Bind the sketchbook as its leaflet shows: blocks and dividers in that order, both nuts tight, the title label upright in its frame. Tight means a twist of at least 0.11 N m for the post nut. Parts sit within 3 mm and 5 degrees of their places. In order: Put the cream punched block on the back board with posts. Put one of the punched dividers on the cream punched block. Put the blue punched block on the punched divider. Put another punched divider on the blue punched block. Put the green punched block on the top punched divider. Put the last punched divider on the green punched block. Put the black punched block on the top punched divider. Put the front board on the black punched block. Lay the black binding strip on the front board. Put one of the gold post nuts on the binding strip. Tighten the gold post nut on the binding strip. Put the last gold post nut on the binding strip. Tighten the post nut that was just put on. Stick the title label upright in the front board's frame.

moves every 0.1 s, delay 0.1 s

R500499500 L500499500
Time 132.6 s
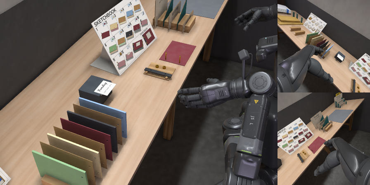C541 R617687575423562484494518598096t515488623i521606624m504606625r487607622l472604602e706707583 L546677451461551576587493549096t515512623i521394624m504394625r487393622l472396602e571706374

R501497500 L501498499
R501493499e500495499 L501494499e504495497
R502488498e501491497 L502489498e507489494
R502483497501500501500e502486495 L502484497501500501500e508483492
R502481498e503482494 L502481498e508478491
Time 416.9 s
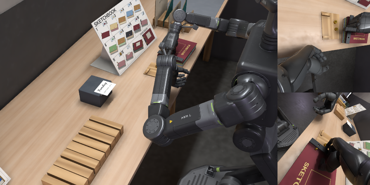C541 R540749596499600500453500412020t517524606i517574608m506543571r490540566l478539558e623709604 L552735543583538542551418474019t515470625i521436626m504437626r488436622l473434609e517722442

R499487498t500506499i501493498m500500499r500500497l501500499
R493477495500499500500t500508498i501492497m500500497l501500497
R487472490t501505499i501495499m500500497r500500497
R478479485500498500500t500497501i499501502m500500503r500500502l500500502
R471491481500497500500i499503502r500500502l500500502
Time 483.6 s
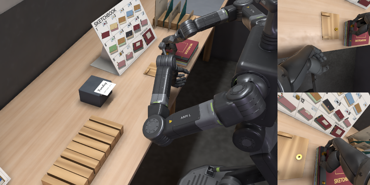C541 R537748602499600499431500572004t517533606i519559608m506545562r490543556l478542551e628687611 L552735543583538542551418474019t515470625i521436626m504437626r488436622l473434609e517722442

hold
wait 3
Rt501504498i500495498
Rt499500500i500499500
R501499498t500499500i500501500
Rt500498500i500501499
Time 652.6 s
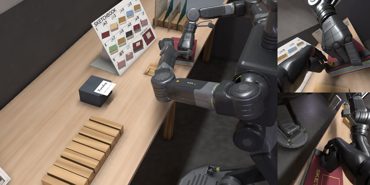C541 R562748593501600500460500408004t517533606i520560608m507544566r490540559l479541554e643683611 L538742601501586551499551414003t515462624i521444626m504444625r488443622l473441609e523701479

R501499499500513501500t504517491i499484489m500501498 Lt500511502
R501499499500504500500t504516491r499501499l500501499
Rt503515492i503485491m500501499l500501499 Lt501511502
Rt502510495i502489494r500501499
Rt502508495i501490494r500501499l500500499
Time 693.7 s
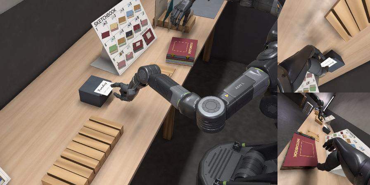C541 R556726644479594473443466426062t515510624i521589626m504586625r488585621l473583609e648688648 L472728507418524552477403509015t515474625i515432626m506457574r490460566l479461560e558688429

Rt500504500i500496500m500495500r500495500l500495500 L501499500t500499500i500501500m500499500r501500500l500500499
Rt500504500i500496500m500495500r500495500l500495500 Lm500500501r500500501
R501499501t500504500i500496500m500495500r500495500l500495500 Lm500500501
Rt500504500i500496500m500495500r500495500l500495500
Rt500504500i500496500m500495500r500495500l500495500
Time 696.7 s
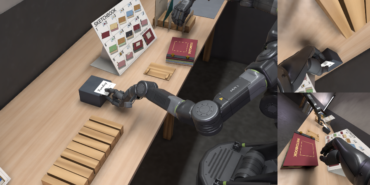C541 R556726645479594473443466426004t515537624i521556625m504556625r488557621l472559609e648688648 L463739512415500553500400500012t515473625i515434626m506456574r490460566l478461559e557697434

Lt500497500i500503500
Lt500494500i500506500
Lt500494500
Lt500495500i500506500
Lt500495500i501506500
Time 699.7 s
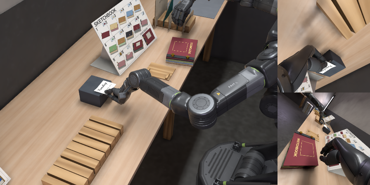C541 R556726645479594473443466426004t515537624i521556625m504556625r488557621l472559609e648688648 L463738512419526552476403511000t515459624i518450625m506455563r490458556l478458551e553694439

L499495500496499490500e491492513
L499494500496500491500e491493514
L498493500496500492500
L498492500497500493500
L497491500498500495500t504485495
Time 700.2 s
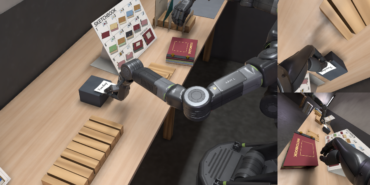C541 R556725645479594473443466426004t515537624i521556625m504556625r488557621l472559609e648688648 L463736512424542549461409517000t515459624i518450625m506455563r489457556l478458551e548691445

L497491501498500496500
L498491503498500496500
L499490502498500496500
L499490502498500496500
L499490502498500496500
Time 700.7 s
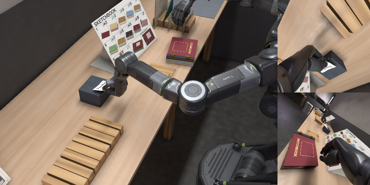C541 R556726645479594473443466426004t515537624i521556625m504556625r488557621l472559609e648688648 L461732513428551548453414521000t515459624i518450625m506455563r489457556l478458551e545689451

L499486502
L502481505
L514478513501498500500
L527479521501497499500
L537487526502497499500
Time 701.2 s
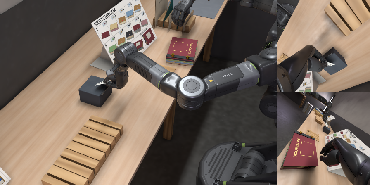C541 R556726645479594473443466426004t515537624i521556625m504556625r488557621l472559609e648688648 L464724517429554546450416521000t515459624i518450625m506455563r489457556l478458551e544686453

L541496528502497499500t505486495
L544502529502497498500
L543503529502497498500
L543503530503497498500
L540503528502497499500
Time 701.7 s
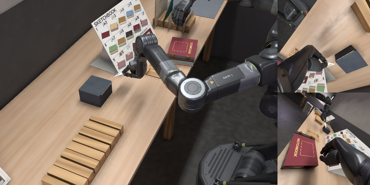C541 R556726645479594473443466426004t515537624i521556625m504556625r488557621l472559609e648688648 L485723532428554544447417515000t516459624i518450625m506455563r489457556l478458551e545687452

L525501517501498499500
hold
L501499500
hold
hold
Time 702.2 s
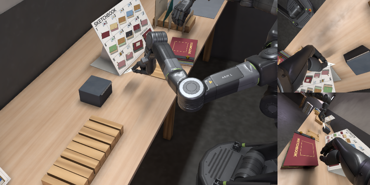C541 R556726645479594473443466426004t515537624i521556625m504556625r488557621l472559609e648688648 L494724538428554543445417512000t516459624i518450625m506455563r489457556l478458551e544689454

hold
L517500512501499500500
L534502525502498499500
L542503533502497499500
L541502533502496499500e494503523
L540503534503496498500e495505526
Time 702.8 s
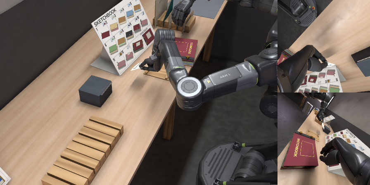C541 R556726645479594473443466426004t515537624i521556625m504556625r488557621l472559609e648688648 L504725546427554542444418509000t516459624i518450625m506455563r489457556l478458551e543690458

L539503535503497498500e496507531
L537503535503497498500e497508534
L537503536502497498500
L536503538502497499500
L534502538503496499500
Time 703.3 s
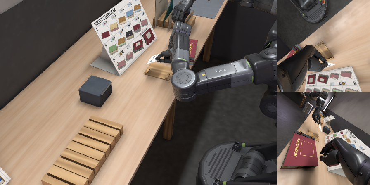C541 R556726645479594473443466426004t515537624i521556625m504556625r488557621l472559609e648688648 L524727564426555539441419502000t516459624i518450625m506455563r489457556l478458551e541694474

L533503538503496498500
L532503539503497498500
L531503540502497499500t506485495
L530503541502496499500
L530503541503496499500
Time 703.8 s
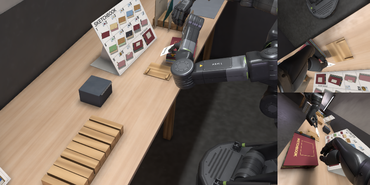C541 R556726645479594473443466426004t515537624i521556625m504556625r488557621l472559609e648688648 L541729585425555537439421495000t516459624i518450625m506455563r489457556l478458551e544697497

L528504541503497498500
L528506541503497498500
R500499496 L526508539503496499500
R496504487 L520511530503497499500
R492509476 L512512518
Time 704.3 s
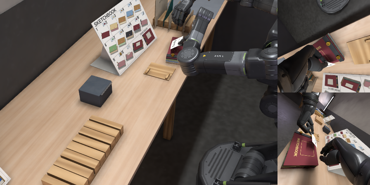C541 R556726645479594473443466426004t515537624i521556625m504556625r488557621l472559609e648688648 L555733607424556533438423487000t516459625i518450625m506455563r489457556l478458551e554699520

R490511469 L505508507
R490510470 L502503501
R492509475 L501500499
R494507481500501500500
R497503488
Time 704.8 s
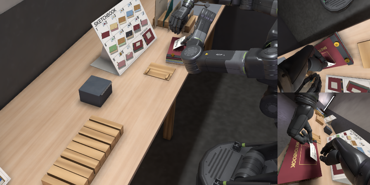C541 R552731632480594473443466426004t515537624i521556625m504556625r488557621l472559609e647692647 L559737612424556533437424485000t516459625i518450625m506455563r489457556l478458551e557701524

R499501493e499498500
hold
hold
hold
hold
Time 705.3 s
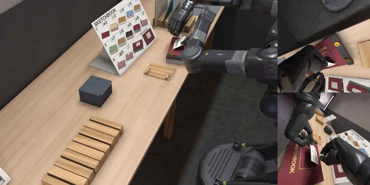C541 R551733629479594473442466426004t515537624i521556625m504556625r488557621l472559609e647692647 L559737613424556533437424485000t516459625i518450625m506455563r489457556l478458551e557701524

hold
hold
R499498497 L499499498
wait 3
L500501499501503500500
L500504500503505500500
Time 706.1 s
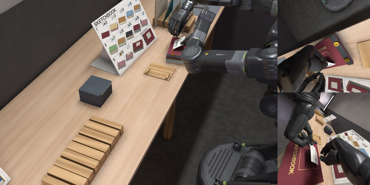C541 R550732629479594473442466426004t515537624i521556625m504556625r488557621l472559609e647692647 L558737612424556534437424485000t516459625i518450625m506455563r489457556l478458551e557701524

L499506499503505499500
L500507499502504499500
L501506499
L503506498
L503505498
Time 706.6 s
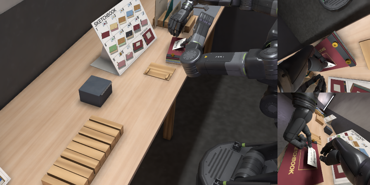C541 R550732629479594473442466426004t515537624i521556625m504556625r488557621l472559609e647692647 L558740613427555541436425487000t516459625i518450625m506455563r489457556l478458551e556703521

L503505498
L502503498
hold
hold
hold
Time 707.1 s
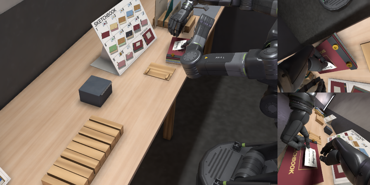C541 R550732629479594473442466426004t515537624i521556625m504556625r488557621l472559609e647692647 L559743613427555541436425487000t516459625i518450625m506455563r489457556l478458551e557704521

hold
L501499499500501500500
L502499499
L503499499
L503499498
L502499498500501500500
hold
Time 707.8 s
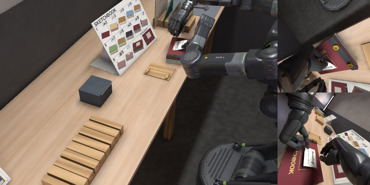C541 R550732629479594473442466426004t515537624i521556625m504556625r488557621l472559609e647692647 L560743613428555541435425488000t516459625i518450625m506455563r489457556l478458551e557705521

hold
hold
hold
R502501496 L501498499
R504504493
R505505492 L501499499500500498500
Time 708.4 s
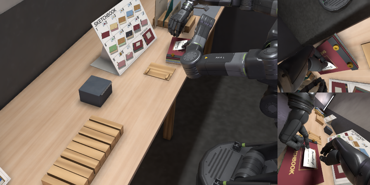C541 R551733628479594473442466426004t515537624i521556625m504556625r488557621l472559609e647692647 L561743613428555542435425488000t516459625i518450625m506455563r489457556l478458551e557705521

R505505492 L500500499499501495500
R504505492 L499501499499500494500
R504505492 L499501499499500494500
R504505492 L500501499499500494500
R504506493 L500500499499500494500
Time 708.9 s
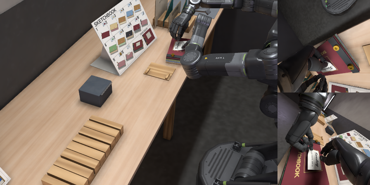C541 R553736625479594473442466426004t515537624i521556625m504556625r488557621l472559609e650694648 L561744613433562541429430490000t516459625i518450625m506455563r489457556l478458551e557705521

R503511495 L500500499499500496500
R501516497
R500513498
R500508498
R500503499
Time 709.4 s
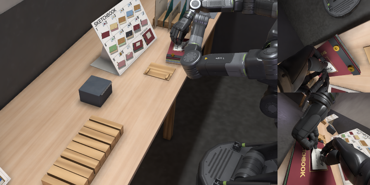C541 R554743623479594473442466426004t515537624i521556625m504556625r488557621l472559609e651698647 L561744613436566540426434491000t516459625i518450625m506455563r489457556l478458551e557705521

R501503499
hold
hold
Rt500498501
R500501498t500497501 L500498498t505488496i501510496
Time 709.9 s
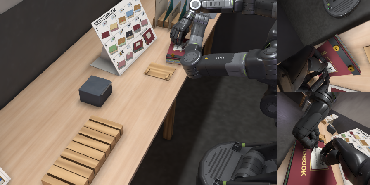C541 R554744623479594473442466426002t515539624i521556625m504556625r488557621l472559609e651698647 L561744613436566540426434491000t516460625i518450625m506455563r489457556l478458551e557705521

L499497498t502496499i500503499
L498497498t500501500i500499500
Rt499496501 L497496498t500502500
L497496498t500503500i500499500
L498496498t500503500i500499500
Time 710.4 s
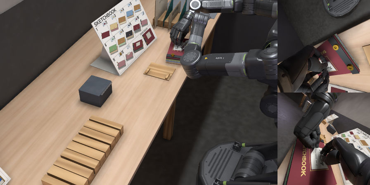C541 R554744623479594473442466426002t515539624i521556625m504556625r488557621l472559609e651698647 L560743613436566540426434491000t516461625i518446626m506455563r489457556l478458551e557705521

Rt499496501 Lt500505500i499495500m500500502r500501501l500501501
L502498497t500507500i499491499m500501506r500502504
Rt499496501 L505499495t499504500i498491498m500501504r500501503l501502505
Rt499495501 L506499494i498494498m500502505r500501507l501501503
Rt498495501 L508499494m500502504l501502504
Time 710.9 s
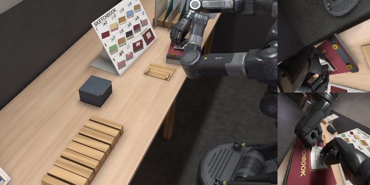C541 R553744623479594473442466426003t516538624i521556625m504556625r488557621l472559609e651698647 L560743612436565540426433490005t515468625i516438625m506456568r490459560l478460554e556704520

L509498494m500501504r500501505l501501503
Rt497495501 L509498494r500500502
L509498495i499498501m500499502r500500502l500500502
Rt497495501 L509498495i499499501
L509498495i499500501
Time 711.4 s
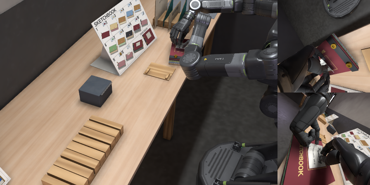C541 R553744623479594473442466426003t516538624i521556625m504556625r488557621l472559609e651698647 L562742610436565540426433490006t515468625i515436625m506458573r490460566l479462558e556705519

Rt497495501 L509498495m500499501l500499501
L504499496i500503500m500499501
hold
hold
Rt498494501 Li500501500l501500500
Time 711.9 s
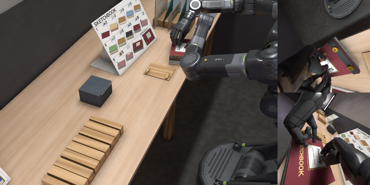C541 R554744623479594473442466426003t515538624i521556625m504556625r488557621l472559609e651698646 L565742609436566540426433491006t515468625i515437625m506456574r490460566l478461559e556706519

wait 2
R500497500 L502489497t500505500i500495500
R499494499 L503479494t500502500i500498500
R494494493500496500500t499496501 L503468486t500507500i499493500
R490497488500493501500t501502500 L503462478t500502500i499499500
R491502489t502504499 L503460470t501506500i500494500
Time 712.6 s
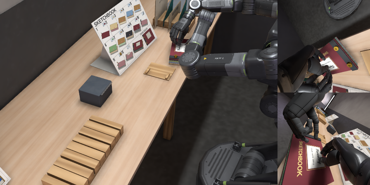C541 R553742623480594472443466425009t513532625i521556625m504556625r488557621l472559609e649698646 L566735607436566540426434491011t515471625i515435625m506456574r490460566l479461559e554703518

R497504495501498500500t502504499 L501464465t500510500i500490500
R501500499 L501466463t500512500i500488500e485485480
R502495502t501501500e499494502 L501467464
R503494513 L501472469
R504496524 L500478476
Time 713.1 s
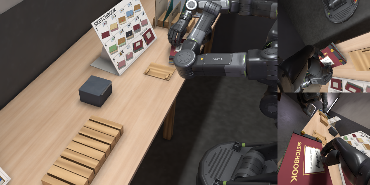C541 R551743620481594472447466422004t515537624i521556625m504556625r488557621l472559609e645698644 L567717590436565541426433491030t515484625i515422625m506456574r490460566l479461559e547695509

R504503519 L500489486
R502506508
R501501500
R502494498 L501499499
R511494496
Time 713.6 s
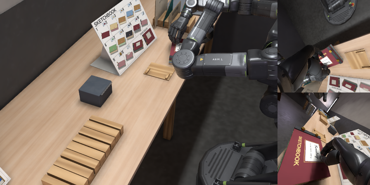C541 R552743628481594472447466422003t515538624i521556625m504556625r488557621l472559609e645698644 L567711583436566540426434491032t515486625i515421625m506456574r490460566l479461559e545693505

R520497495
R517502496
R507505498
R500500498
R501495498
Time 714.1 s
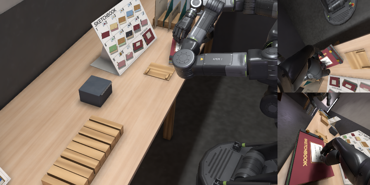C541 R558743627481594472447466422003t515538624i521556625m504556625r488557621l472559609e652698647 L567711583436566540426433491032t515486625i515421625m506456574r490460566l479461559e545693505

R511494496
R520497495e520495509
R517502497e515498506
R507504498
R500501498
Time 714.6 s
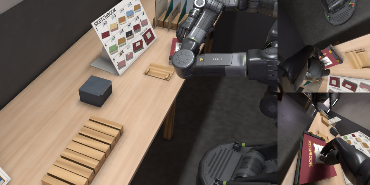C541 R563743626481594472447466422003t515538624i521556625m504556625r488557621l472559609e658697650 L567711583436566540426433491032t515486625i515421625m506456574r490460566l479461559e545693505

R499495496
R497494485
R496497474
R497502478
R500505490
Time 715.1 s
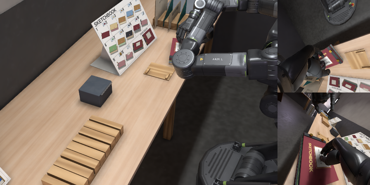C541 R562742620481594472447466422003t515538624i521556625m504556625r488557621l472559609e657698649 L567711583436566540426434491032t515486625i515421625m506456574r490460566l479461559e545693505

R500501498
R500494497
R498494485
R496497474
R497502477e495499499
